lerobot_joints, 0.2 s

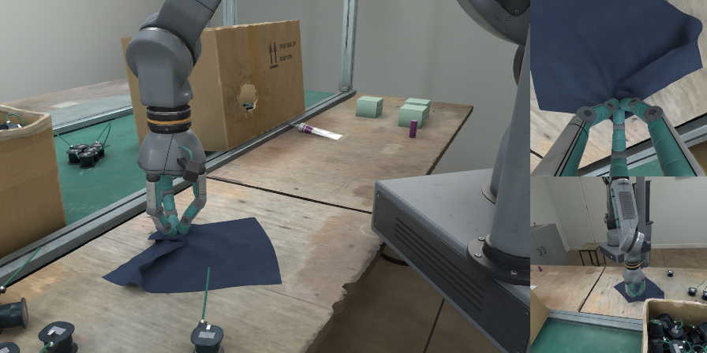R joints -67 46 101 -9 39 -15, 258 471 785, -1 0 -100, 32 95 0, 2, tips 0 -7 149, 8 6 149, -8 5 149. Torso joints 466. Camera -405 523 1115, 90 -26 -36, -27 -96 0
{"j1.pos": -66.9, "j2.pos": 45.6, "j3.pos": 100.9, "j4.pos": -9.4, "j5.pos": 38.8, "j6.pos": -14.9, "grip.pos": 1, "thumb_x.pos": 0.0, "thumb_y.pos": -6.7, "thumb_z.pos": 148.9, "index_x.pos": 8.2, "index_y.pos": 6.0, "index_z.pos": 148.5, "middle_x.pos": -7.9, "middle_y.pos": 5.2, "middle_z.pos": 148.7, "t1.pos": 465.9}

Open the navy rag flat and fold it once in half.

{"j1.pos": -66.2, "j2.pos": 47.9, "j3.pos": 95.6, "j4.pos": -10.6, "j5.pos": 42.1, "j6.pos": -22.3, "grip.pos": 8, "thumb_x.pos": 0.0, "thumb_y.pos": 12.1, "thumb_z.pos": 138.7, "index_x.pos": -12.4, "index_y.pos": -7.5, "index_z.pos": 134.6, "middle_x.pos": 13.5, "middle_y.pos": -8.0, "middle_z.pos": 134.6, "t1.pos": 465.9}
